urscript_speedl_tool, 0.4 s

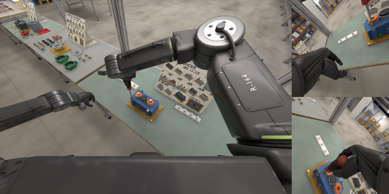R -98 401 374, 0 100 0, 19 0 98, 27, tips 12 18 105, 20 58 106, 5 57 105, -8 35 47, -18 35 43. L -321 507 296, 0 100 0, -17 0 -99, 10, tips 13 -24 105, 13 -56 106, 5 -37 62, -9 -34 55, -18 -33 50. Base. Head 0 56. Camera 1549, 0 83 56, 100 0 0

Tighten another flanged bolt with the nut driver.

speedl(in_tool([0.001, 0.000, 0.000, 0.00, 0.00, -1.58]), a=5) # right
rq_move(135) # right
set_thumb([0.001, -0.011, -0.001]) # right
set_index([0.000, 0.012, -0.001]) # right
set_middle([0.000, 0.016, 0.000]) # right
set_ring([-0.003, -0.001, 0.008]) # right
set_little([-0.001, -0.001, 0.006]) # right
speedl(in_tool([0.000, 0.000, 0.000, 0.00, 0.00, 0.00]), a=5) # left
rq_move(225) # left
set_thumb([0.000, 0.000, 0.000]) # left
set_index([0.000, 0.000, 0.000]) # left
set_middle([0.000, 0.000, 0.000]) # left
set_ring([0.000, 0.000, 0.000]) # left
set_little([0.000, 0.000, 0.000]) # left
set_base([0.000, 0.000, 0.000])
set_head([0.00, 0.00])
